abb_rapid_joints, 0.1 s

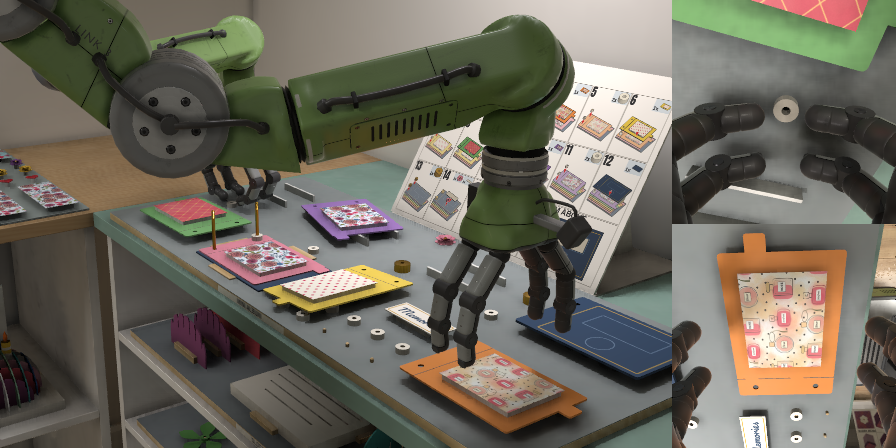R joints 27 -29 65 67 134 128 -72, 394 -356 889, 0 0 -100, -100 2 0, 111, tips 18 -64 147, 18 63 147, -18 63 147, -18 -64 147. L joints 19 7 28 58 37 -113 -58, 511 348 816, 0 0 -100, -24 97 0, 24, tips 18 20 131, 18 -20 131, -18 -20 130, -18 19 131. Torso joints 787. Base. Camera -225 -936 1277, 55 77 -32, 81 -58 1
T_ROB_R: MoveAbsJ [27.0,-29.5,65.0,66.8,134.4,128.1,-71.9], vmax, fine, tool0;
T_ROB_R: g_MoveTo 110.7;
T_ROB_R: Set_thumb [18.5,-63.7,146.8];
T_ROB_R: Set_index [18.4,62.9,146.8];
T_ROB_R: Set_middle [-18.4,62.7,147.1];
T_ROB_R: Set_ring [-18.4,-63.7,146.6];
T_ROB_L: MoveAbsJ [19.4,7.1,28.1,57.7,37.3,-113.2,-58.1], vmax, fine, tool0;
T_ROB_L: g_MoveTo 23.5;
T_ROB_L: Set_thumb [18.4,19.8,130.9];
T_ROB_L: Set_index [18.4,-19.7,130.8];
T_ROB_L: Set_middle [-18.4,-19.7,130.5];
T_ROB_L: Set_ring [-18.4,19.1,130.6];
Set_torso [787.1];
Set_base [0.0,0.0,0.0];

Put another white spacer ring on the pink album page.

T_ROB_R: g_MoveTo 110.8;
T_ROB_R: Set_thumb [18.5,-63.2,146.7];
T_ROB_R: Set_index [18.4,62.6,146.7];
T_ROB_R: Set_ring [-18.4,-63.8,146.5];
T_ROB_L: MoveAbsJ [19.4,7.1,27.7,57.7,36.9,-112.4,-58.4], vmax, fine, tool0;
T_ROB_L: g_MoveTo 23.7;
T_ROB_L: Set_index [18.4,-20.4,130.7];
T_ROB_L: Set_middle [-18.4,-19.1,130.6];
T_ROB_L: Set_ring [-18.4,19.2,130.5];
Set_base [0.0,0.1,0.0];
